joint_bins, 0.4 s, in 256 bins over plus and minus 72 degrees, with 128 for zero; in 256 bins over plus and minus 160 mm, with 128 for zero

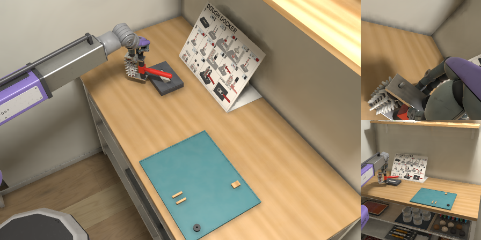R joints 4 93 208 20 -61 -35, 832 8 159, 1 -1 -100, 90 43 0, 27, tips 15 25 122, 23 67 123, 6 68 123, -8 29 64, -17 31 57. Torso joints 708. Base. Camera 133 -940 1172, 45 44 -78, 70 -71 0

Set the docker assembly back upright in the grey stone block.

128 128 139 116 133 149 34 128 128 128 128 128 128 128 128 128 128 128 128 128 128 128 128 128 128 128
